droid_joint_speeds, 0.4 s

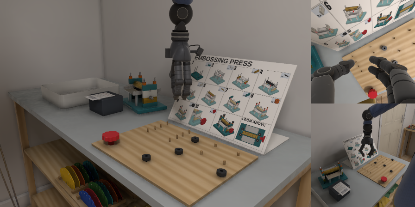R joints 92 45 -121 102 -61 -4 -98, 717 -313 156, -1 0 -100, -45 -89 1, 39, tips 0 -36 177, 15 26 178, -15 26 178. Torso joints 926. Base. Camera 107 -975 389, 58 76 -29, 79 -61 0

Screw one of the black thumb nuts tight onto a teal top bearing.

[-0.04, 0.26, -0.13, -0.09, 0.15, -0.01, -0.35, 0.81, 0.000, 0.007, 0.000, 0.000, -0.001, -0.001, 0.000, -0.003, 0.000, -0.007, 0.000, 0.000, 0.000]
